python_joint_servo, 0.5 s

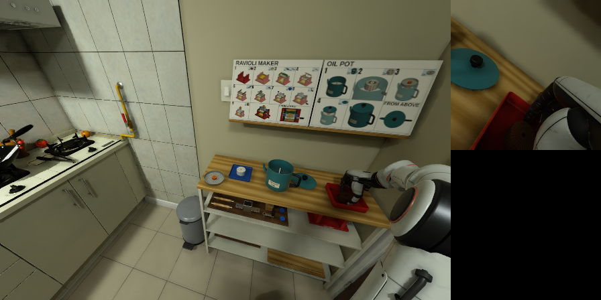R joints 37 21 95 25 41 -68, 645 -319 835, 3 0 -100, 100 -6 3, 40, tips 22 24 176, 22 109 178, 9 62 105, -14 57 94, -31 55 84. Torso joints 330. Camera 29 172 1419, 83 16 -53, 19 -98 0
arm.servo_j([0.643, 0.371, 1.650, 0.444, 0.722, -1.194])
arm.gripper.move(0.040)
arm.move_thumb(0.022, 0.024, 0.176)
arm.move_index(0.022, 0.109, 0.178)
arm.move_middle(0.009, 0.062, 0.105)
arm.move_ring(-0.014, 0.057, 0.094)
arm.move_little(-0.031, 0.055, 0.084)
torso.move(0.330)

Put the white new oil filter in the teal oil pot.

arm.servo_j([0.601, 0.305, 1.633, 0.342, 0.778, -1.080])
arm.gripper.move(0.042)
arm.move_thumb(0.022, 0.022, 0.176)
arm.move_index(0.022, 0.111, 0.178)
arm.move_little(-0.030, 0.055, 0.085)
